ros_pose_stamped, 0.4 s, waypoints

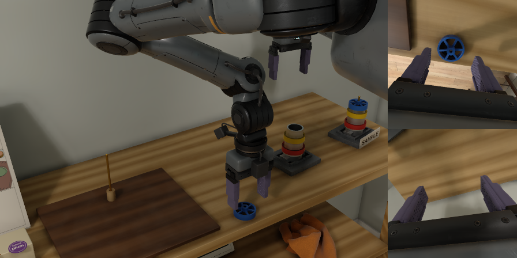R 618 -169 990, 0 0 -100, 0 100 0, 94. L 282 151 870, 0 0 -100, 12 -99 0, 72. Base. Camera -509 631 1549, 80 -35 -48, -41 -91 -1
right_pose: {position: {x: 0.6182, y: -0.1695, z: 0.9902}, orientation: {x: 0.000, y: -1.000, z: 0.000, w: 0.000}}
right_gripper: {position: 0.0940}
left_pose: {position: {x: 0.2817, y: 0.1509, z: 0.8700}, orientation: {x: 0.998, y: 0.060, z: 0.001, w: 0.000}}
left_gripper: {position: 0.0718}
base: {forward: 0.0000, left: 0.0000, turn_left: 0.000}

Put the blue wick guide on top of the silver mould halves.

right_pose: {position: {x: 0.6184, y: -0.1697, z: 0.9904}, orientation: {x: 0.000, y: -1.000, z: 0.000, w: 0.000}}
left_pose: {position: {x: 0.2807, y: 0.1526, z: 0.8677}, orientation: {x: 0.998, y: 0.061, z: 0.001, w: 0.000}}
base: {forward: -0.0002, left: 0.0002, turn_left: 0.000}
